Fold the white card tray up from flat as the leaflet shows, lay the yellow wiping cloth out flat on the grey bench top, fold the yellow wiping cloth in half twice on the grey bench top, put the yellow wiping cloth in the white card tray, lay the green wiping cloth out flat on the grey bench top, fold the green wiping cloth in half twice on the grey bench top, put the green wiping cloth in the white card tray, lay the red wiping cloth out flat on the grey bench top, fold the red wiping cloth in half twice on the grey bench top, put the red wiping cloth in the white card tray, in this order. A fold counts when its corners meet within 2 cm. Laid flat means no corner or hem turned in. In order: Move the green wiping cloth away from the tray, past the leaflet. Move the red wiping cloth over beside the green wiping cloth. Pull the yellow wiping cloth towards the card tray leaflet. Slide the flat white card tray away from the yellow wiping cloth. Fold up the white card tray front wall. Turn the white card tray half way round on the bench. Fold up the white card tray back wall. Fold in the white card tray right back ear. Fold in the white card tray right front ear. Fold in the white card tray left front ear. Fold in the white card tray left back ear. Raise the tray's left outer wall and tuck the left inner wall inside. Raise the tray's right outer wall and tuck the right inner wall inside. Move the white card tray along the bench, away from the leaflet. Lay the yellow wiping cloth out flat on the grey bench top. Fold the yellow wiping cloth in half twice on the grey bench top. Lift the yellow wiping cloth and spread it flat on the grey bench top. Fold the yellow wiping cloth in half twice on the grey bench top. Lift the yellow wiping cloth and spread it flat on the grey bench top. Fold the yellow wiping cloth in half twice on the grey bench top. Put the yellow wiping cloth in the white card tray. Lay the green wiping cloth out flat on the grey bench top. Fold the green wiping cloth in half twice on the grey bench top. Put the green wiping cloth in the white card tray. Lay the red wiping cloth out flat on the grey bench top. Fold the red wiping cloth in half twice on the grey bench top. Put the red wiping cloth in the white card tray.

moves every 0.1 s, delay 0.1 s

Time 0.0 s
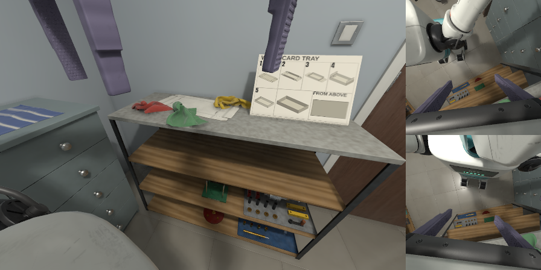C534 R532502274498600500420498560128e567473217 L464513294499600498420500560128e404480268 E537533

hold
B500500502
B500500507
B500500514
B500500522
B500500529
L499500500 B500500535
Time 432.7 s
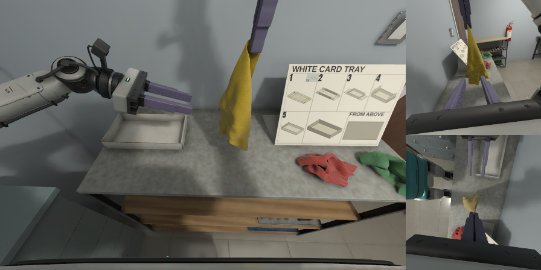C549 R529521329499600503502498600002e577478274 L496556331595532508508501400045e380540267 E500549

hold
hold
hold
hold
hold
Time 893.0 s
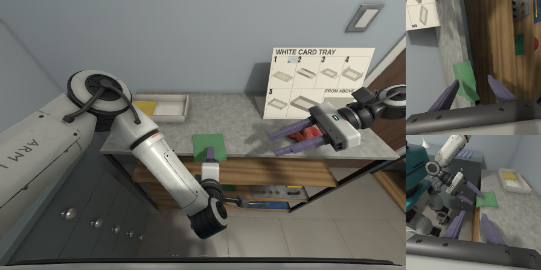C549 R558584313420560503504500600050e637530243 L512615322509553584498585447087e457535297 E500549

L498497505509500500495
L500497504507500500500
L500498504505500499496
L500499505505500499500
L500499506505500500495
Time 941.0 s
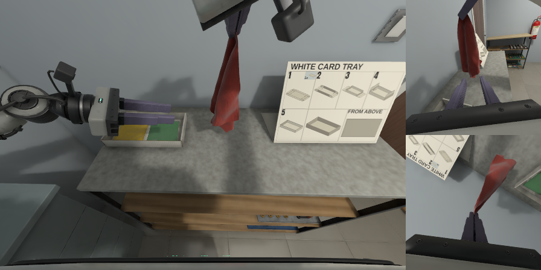C549 R517517339511555583408538487002e584490282 L481561327589532533534501406040e369538246 E500549

R503501505503510503500e488491497
R504501505504512503500e484485494
R504500504504513504500e484484493
R504501504504513504500e483486493 L500500500
R504501505504512504500e482487493
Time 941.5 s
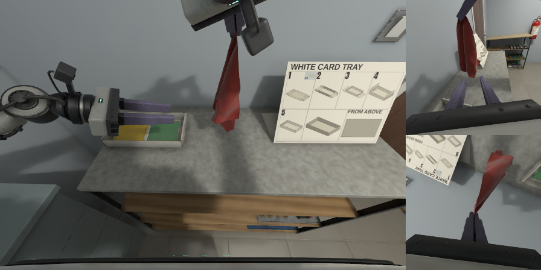C549 R519517342524551583406532508002e579485280 L481561327589532533534501406040e369538247 E500549

R504501505504512504500e482488492
R504501505504512504500e481488492
R503501504504512504500e479490493
R503501504504512504500e479491493
R504501504504512504500e479492493
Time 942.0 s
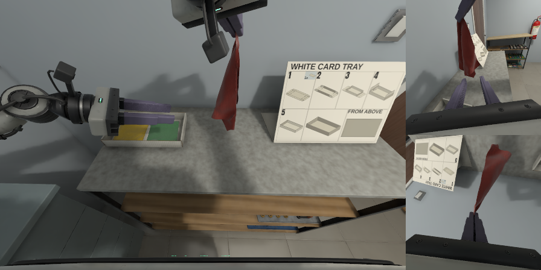C549 R520518344539547579408524532002e568479276 L481561327589532533534501406040e369538247 E500549

R503501503504512504500
R503500503505511503500e485506506
R503501504505510502500
R503501504505510502500
R502501504505511502500
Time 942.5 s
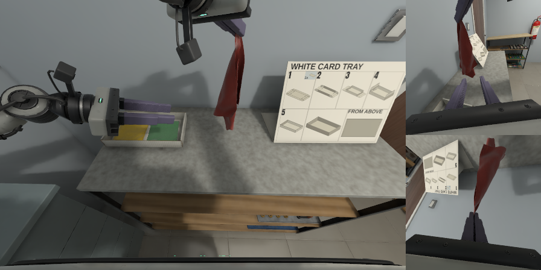C549 R522518347553543573416515552002e558479276 L481561327589532533534501406040e368538246 E500549

R502501504506510502500
R503501504506510502500
R503501503505510502500
R503501502505510502500
R502501503505510502500
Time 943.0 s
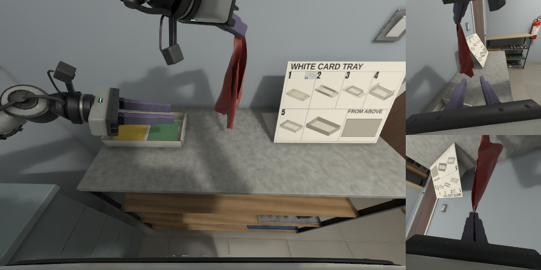C549 R523519349565539565428506569002e550482279 L481561327589532533534501406040e368538246 E500549

R502501503505510502500
R502501503506510502500
R502501502506510502500
R502500502505509502500
R502500502503507501500
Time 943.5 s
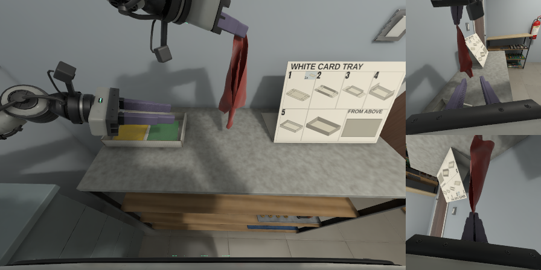C549 R524519351575536555442495582002e542487281 L481561327589532533534501406040e369538246 E500549

hold
hold
hold
hold
R500500500500500501500
